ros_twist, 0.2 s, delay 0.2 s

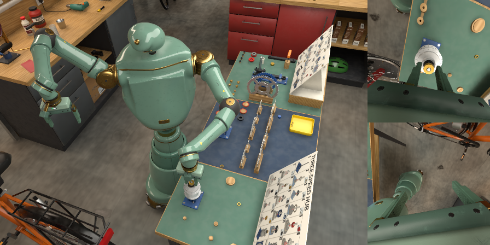R 306 -419 1269, 0 0 -100, 0 -100 0, 110. L 543 92 1009, 1 0 -100, 41 91 0, 34. Base. Camera 1226 52 2143, -68 3 -73, 13 99 -8

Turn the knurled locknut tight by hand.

right_twist: {linear: {x: 0.000, y: 0.000, z: 0.000}, angular: {x: 0.00, y: 0.00, z: 0.00}}
right_gripper: {position: 0.110}
left_twist: {linear: {x: 0.000, y: 0.000, z: 0.000}, angular: {x: -0.04, y: 0.00, z: 1.93}}
left_gripper: {position: 0.034}
cmd_vel: {linear: {x: 0.000, y: 0.000}, angular: {z: 0.00}}
